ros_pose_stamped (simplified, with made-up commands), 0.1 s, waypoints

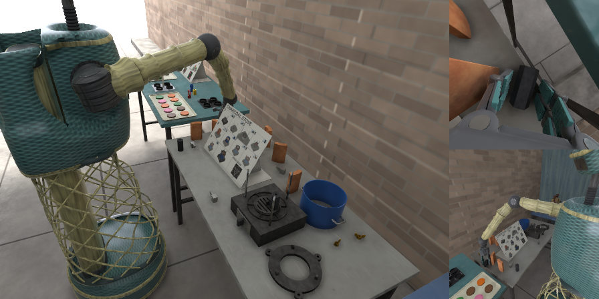R 769 178 26, -18 19 -97, 80 60 -3, 53. Base. Camera 14 -1231 892, 41 73 -54, 88 -47 3
pose: {position: {x: 0.7693, y: 0.1784, z: 0.0262}, orientation: {x: -0.444, y: -0.886, z: -0.046, w: 0.123}}
gripper: {position: 0.0534}
base: {forward: 0.0000, left: 0.0000, turn_left: 0.000}

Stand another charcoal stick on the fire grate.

pose: {position: {x: 0.7692, y: 0.1784, z: 0.0263}, orientation: {x: -0.445, y: -0.886, z: -0.042, w: 0.126}}
gripper: {position: 0.0244}
